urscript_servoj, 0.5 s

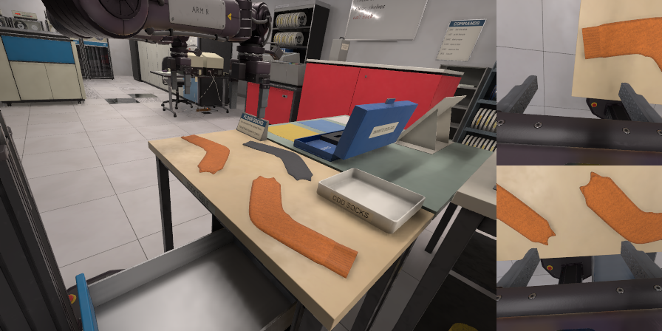R joints -1 0 -18 98 -1 -98 19, 426 -105 405, 0 0 -100, 0 -100 0, 110. L joints 5 1 21 90 -5 -95 -16, 452 360 391, 0 0 -100, 0 -100 0, 110. Torso joints 945. Base. Camera 15 -595 530, 61 68 -42, 77 -64 8
servoj([-0.0127, 0.0022, -0.3186, 1.7173, -0.0212, -1.7037, 0.3395]) # right
rq_move(0) # right
servoj([0.0800, 0.0210, 0.3599, 1.5771, -0.0858, -1.6588, -0.2748]) # left
rq_move(0) # left
set_torso([0.945])
set_base([0.000, 0.000, 0.0000])

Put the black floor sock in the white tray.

servoj([-0.0053, -0.0007, -0.3183, 1.7080, -0.0211, -1.7027, 0.3392]) # right
servoj([0.0872, 0.0245, 0.3589, 1.5667, -0.0855, -1.6565, -0.2744]) # left
set_base([0.081, 0.012, -0.0092])
